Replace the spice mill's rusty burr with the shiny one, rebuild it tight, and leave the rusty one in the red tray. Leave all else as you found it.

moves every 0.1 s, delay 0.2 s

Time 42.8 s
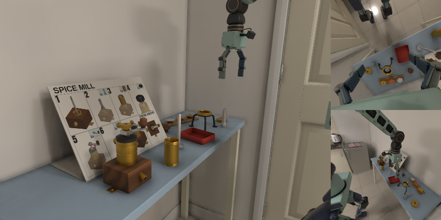C514 R567525496502600500427502432138e625414443

hold
B500501501
B501505502
B502509504
B503514506
B504518508
B505522510
B506526512
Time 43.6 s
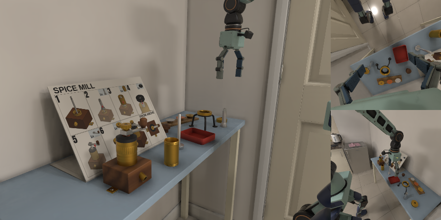C514 R563525493502600500428502431138e622414441

B506529514
B507531515
B507533515
B508535516
B508536517
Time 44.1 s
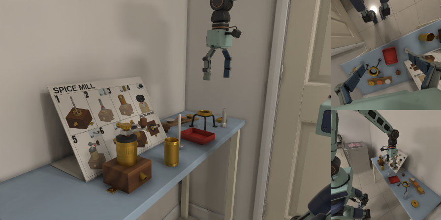C514 R546525480502600500431502428138e608414431

B508537517
B507537517
B507536517
B507535516
B508534515
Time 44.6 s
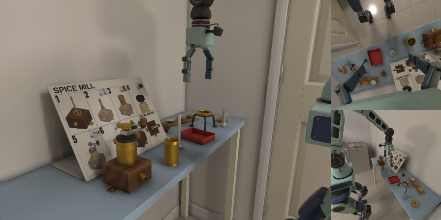C514 R525525462502600501436502423138e589414417

B507531514
B506528513
B505524512
B505521510
B504517508
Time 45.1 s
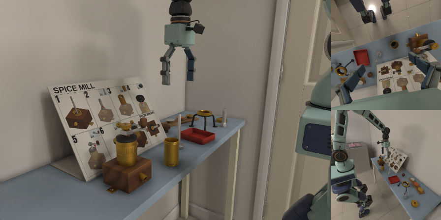C514 R507525445502600501440502420138e574414403

B503513506
B502508504
B501504501
hold
hold
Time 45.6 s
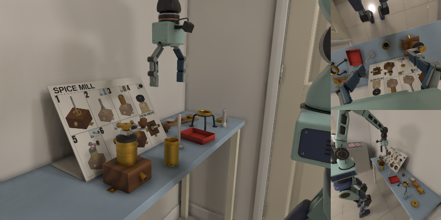C514 R499525436502600501443502418138e567414397

hold
hold
R496495496500511500490
R492490490500523500471
R487487484500534500500
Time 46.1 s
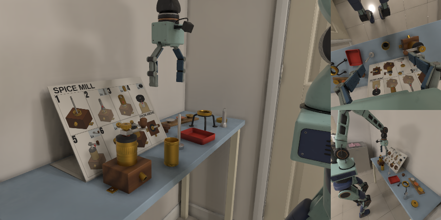C514 R499525436502600501443502418138e567414396

R482487479500542500460
R479489476500546500471
R477492475500549500466
R478495476500549500500
R478497476500549500473
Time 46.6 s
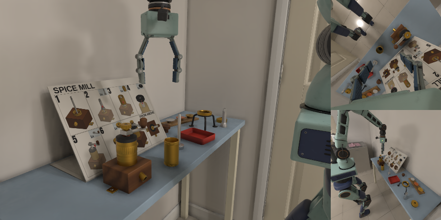C514 R491519428502600500404502471089e565414392

R478499475500549500500
R478501475500550501482
R478503475500549501500
R478504477500548501500
R479508479500545500500
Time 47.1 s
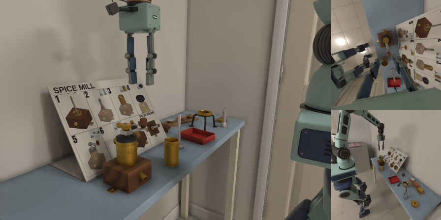C514 R481518415501600498421502561046e558416386

R482510482500541500500
R488509487500530501500
R494507492500519501500
R498504496500510500500
hold
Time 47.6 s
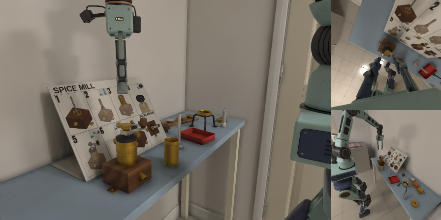C514 R473522404499600499487501599046e549421379

hold
hold
hold
R501511501500504501500
R502523504500509501500
R504532507500512500500
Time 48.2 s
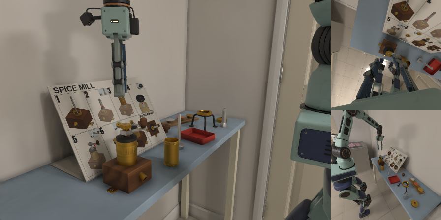C514 R472523403499600499496501600046e548421378

R505537509500513500500
R504536507500510500500
R502531502500505500500e486511497
R501522500500502500500e489508494
R501513499e494505494
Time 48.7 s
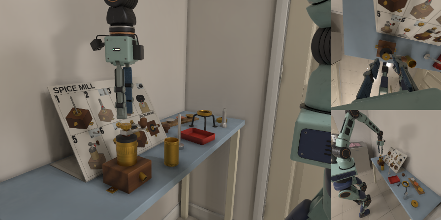C514 R474540406499600499516501599046e542425378

R501507500e497502497
Re500501499
hold
hold
R499500500500500500494
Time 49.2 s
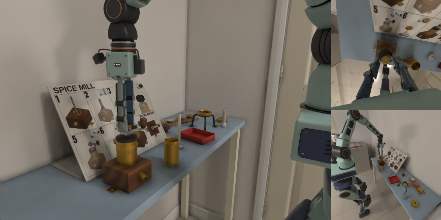C514 R475547406499600499518501598046e539428376

R499500500500500500474
hold
R500500500
hold
hold
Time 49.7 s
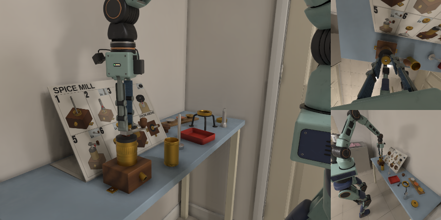C514 R475547406499600499518501598030e539428376

hold
R500500500500498500500
R500500500500486500500
R500500500500472500500
R500500500500459500500
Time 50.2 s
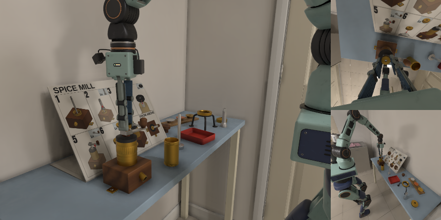C514 R475547406499600499517502599029e539428376

R500500500500450500500
R500501500500447500500
R500501500500447500500
R500501499500448500500
R500501499499447500500
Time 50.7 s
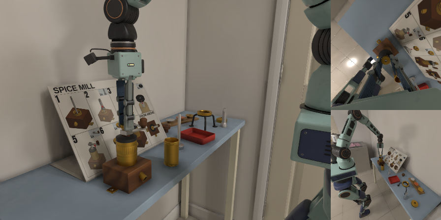C514 R473547407500600498442501582029e540427383

R500501500499447500500
R500501500500447500500
R500501500500447500500
R500501499500447500500
R500501500500448499500
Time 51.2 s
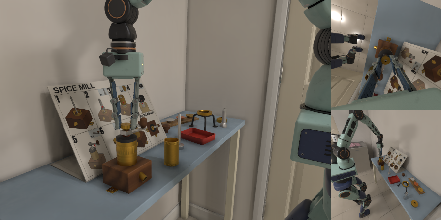C514 R471547407502600499400501495029e542427390

R500501500500446499500
R500501500499447499500
R500501500500447499500
R500501500500447500500
R501500500500446500500
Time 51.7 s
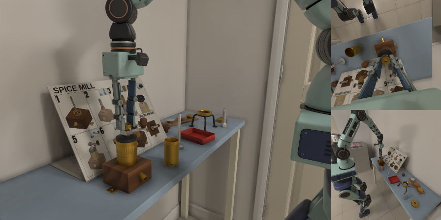C514 R470547404502600501452502412029e543427398

R501500500500447500500
R501500500500447500500e503504520
R501500500500447500500
R500500500500447500500
R500501500500447499500
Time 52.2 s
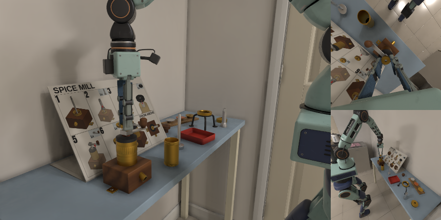C514 R471547402500600502550502413029e545429407

R500501500500447500500
R500501500500448500500
R500501500500447499500
R500501500499447500500
R500501500499447500500
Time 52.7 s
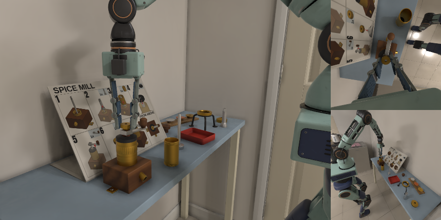C514 R474546403498600502600502496029e546432416

R500501500500447500500
R500500500500447500500
R500500500500448500500
R500500500500448500500
R500500500500458500500
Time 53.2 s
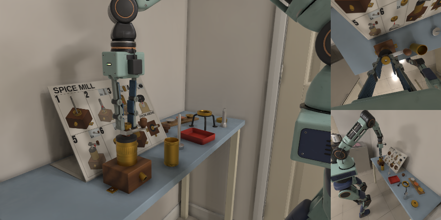C514 R475546405498600500556502583029e547437425

R500500500500471500500e500510512
R500500500500484500500
hold
hold
R500500500500500500514
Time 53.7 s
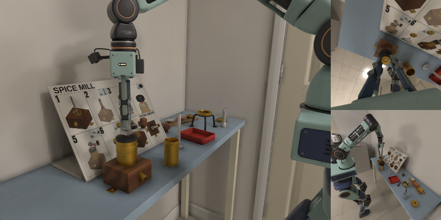C514 R474546406499600498492502600029e548442432

R500500500500500500511
hold
hold
R500501500500503500500
R500501500500514500500
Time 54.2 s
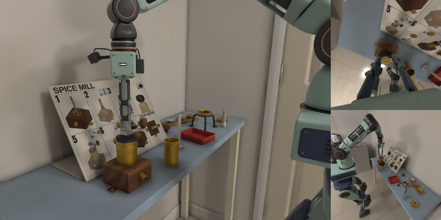C514 R474546406499600498491502600040e548442432

R500500499500527500500
R500499499500539500500
R500500500500549500500
R500500500500552500500
R500499500500553500500
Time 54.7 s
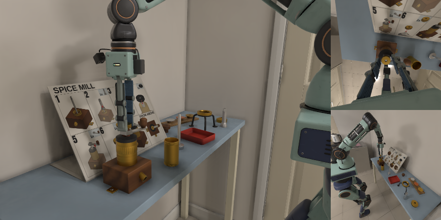C514 R475547405498600499529502596040e547439428

R500499500500553500500
R500500500500554500500
R500500500500553500500
R500500500500553500500
R499500500500553500500
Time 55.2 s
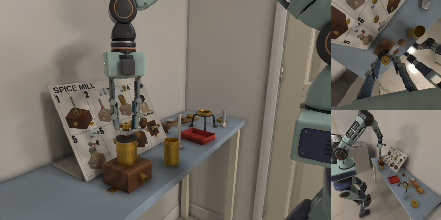C514 R474547403498600501597502526040e546433419

R500501500500552500500
R500500500500553500500
R500500500500553500500
R500500500500553500500
R500500500500552500500e498498488
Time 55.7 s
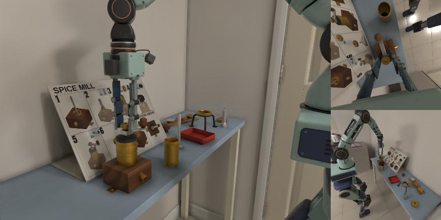C514 R472547402499600502573502432040e545429409

R500499500500553500500
R500499500500553500500
R500500499500552500500
R500500500500553500500
R501500500500553500500
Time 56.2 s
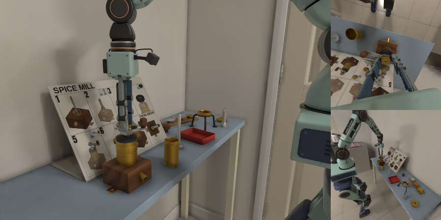C514 R470546404501600501480502402040e544427401

R501500500500552500500
R500500500500552500500
R500500500500553500500
R500500500500553500500
R500500500500553500500
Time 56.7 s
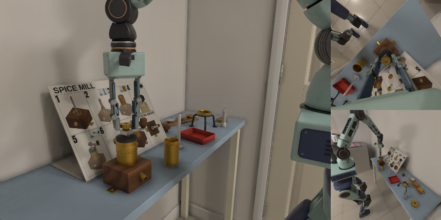C514 R470547406502600499406502465040e542426393

R500500500500552500500
R500500500500553500500
R500500500500552500500
R500500500500553500500
R500501500500554500500
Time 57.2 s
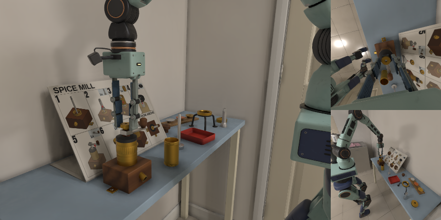C514 R473546407500600498421502561040e541427385

R500501500500552499500
R500500500500542499500
R499500500501529500500
R500500500501515500500
R500500500500504500500
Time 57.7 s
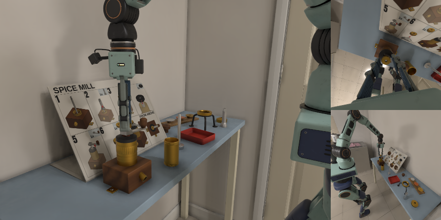C514 R474547406499600498504502600040e539428377

hold
R500500500500500500483
hold
hold
hold
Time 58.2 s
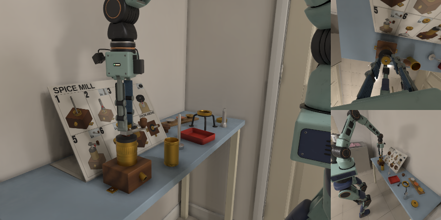C514 R474547406499600498518502598040e538429376

hold
hold
R500500500500498500500
R500500500500486500500
R500500500500473500500e503497511
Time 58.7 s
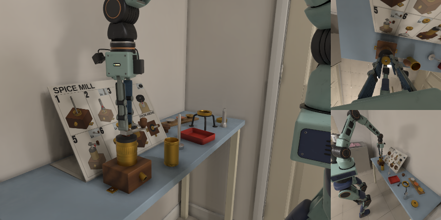C514 R474547406499600499518502598028e538429376

R501500500500460500500
R501500500500451500500
R501500500500448500500
R501500500499447500500
R500499500499447499500
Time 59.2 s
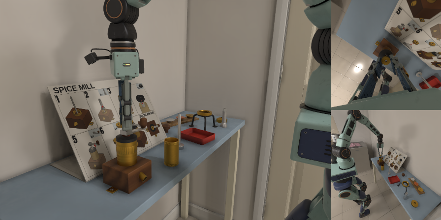C514 R474547407499600499461501592028e540427381

R500500500500447499500
R501500500500447500500
R501500500499447500500
R501500500499447500500
R500500499500448500500
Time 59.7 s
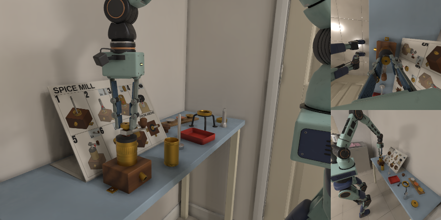C514 R471547407501600499401501515028e542426389

R500499499500447499500
R500499500500447499500
R500499500500447500500
R500499500500447500500
R500499499500447500500
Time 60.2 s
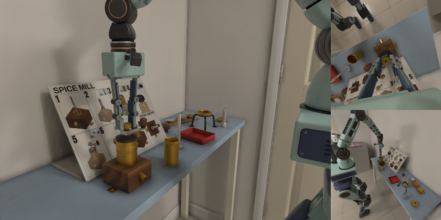C514 R470547405502600501435502424028e543427396

R500499499499447500500
R499499499500447499500e502505519
R500499499500447500500
R500499499499447500500
R500499499499448500500
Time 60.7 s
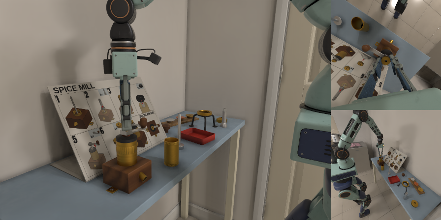C514 R471547403501600503531502405028e544428405

R500499499500447500500
R500499499500447500500
R500499499499448500500
R500499499499448500500
R500499499499447500500
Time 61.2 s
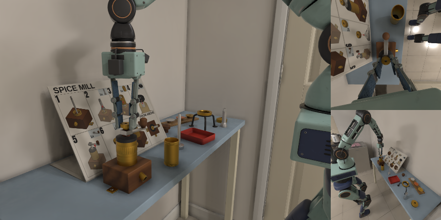C514 R473547402499600502597502477028e546431414

R500499499500447500500
R500499499500447500500
R501499499500447499500
R501499499499447499500
R500499499499450499500e502514520
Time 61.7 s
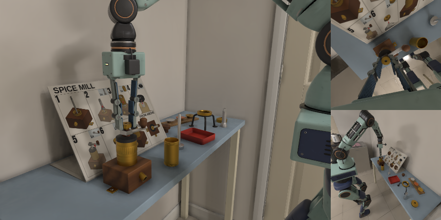C514 R475546404497600500571502570028e547435423

R500499500500459500500
R500499500500470500500
R500499500500484500500
hold
hold
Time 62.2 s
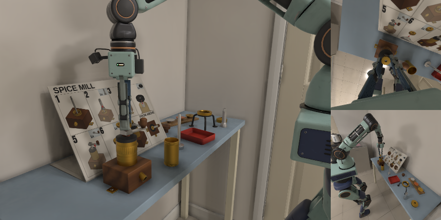C514 R474546406499600499496501600028e548442431

R500499500500500500514
R500499500500500500511
hold
hold
R501501500500502500500
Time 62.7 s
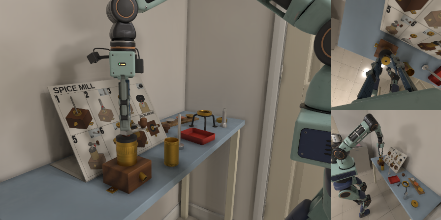C514 R474546406499600499491501600040e548442431

R501500500500514500500
R500500500500527500500
R499500500500540500500
R500500500500549500500
R500499500500552500500
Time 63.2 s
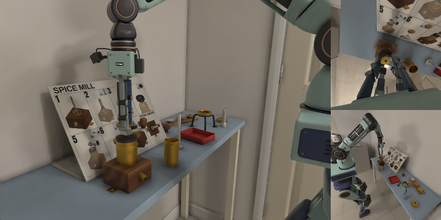C514 R475546406498600499512501599039e548440430

R500500500500552500500
R500500500500554500500
R500499500500553500500
R500499500500552500500
R500500500500552500500e498494486
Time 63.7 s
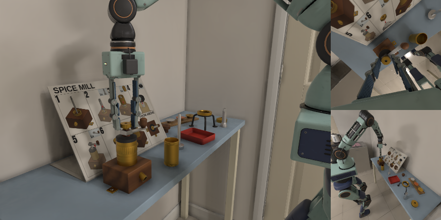C514 R474546404498600500590502544039e547434420

R500500500500553500500
R500500500500554500500
R500500499500552500500
R500500500500552500500
R500500500500553500500
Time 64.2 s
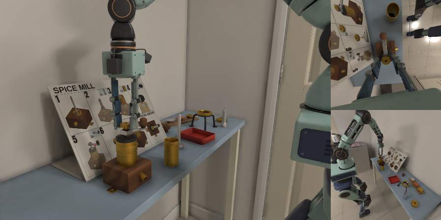C514 R472546402499600502585502447039e546430411

R500500500500553499500
R501500500500552499500
R500500501500552500500
R500500500500553500500
R500500500500553500500
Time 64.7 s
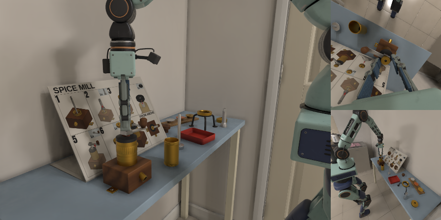C514 R470546403502600501500501400039e544428402

R500500500501553500500
R501500500501553500500
R500500500500553500500
R500500500500552500500
R500500500500552500500e498500490
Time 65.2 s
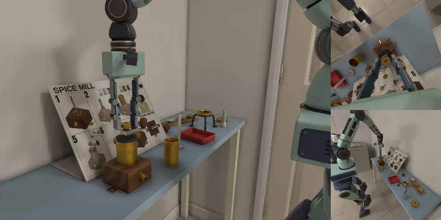C514 R470546406502600500415502448039e543426394

R500500499500553500500
R500500500500553500500
R500500500500553500500
R500500500500553500500
R500500500500552500500
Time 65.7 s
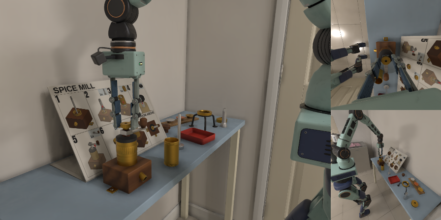C514 R472546407501600498410502544039e541426387

R500500500500553500500
R500500500500551500500
R500500500501542500500
R500500500501530500500
R500500500500516500500
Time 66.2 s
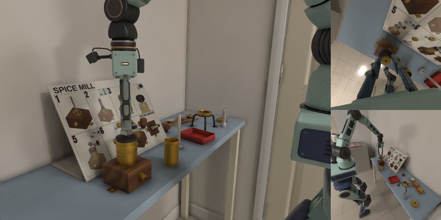C514 R474546406499600498490502599039e539427379

hold
hold
R500500500500499500483
hold
hold
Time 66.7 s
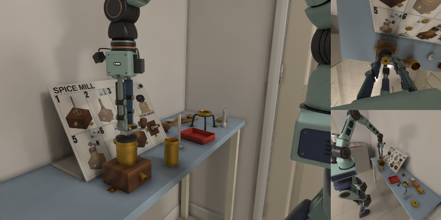C514 R475546406498600499518502598039e539428376

hold
hold
hold
R500500500500498500504
R500500500500487500500
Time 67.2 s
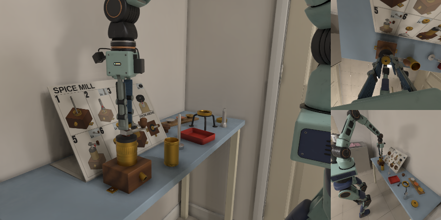C514 R475546406498600499517502598029e539428376

R500500500500473500500
R500500500500460500500
R500500500500452500500
R500500500500448500500
R500500500500447500500
